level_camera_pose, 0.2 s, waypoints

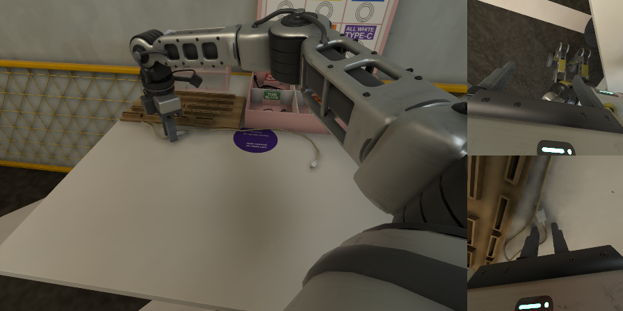R -166 348 473, 0 100 0, 55 0 -83, 24. L -377 -48 -146, 0 100 0, 77 0 64, 110. Base. Head -40 42. Camera 363, 0 67 74, 100 0 0
R459587368500600500555500417024 L406488213500600500577500564110 B500500500 E500500

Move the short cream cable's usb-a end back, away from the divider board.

R459587368500600500556500417000 E505497
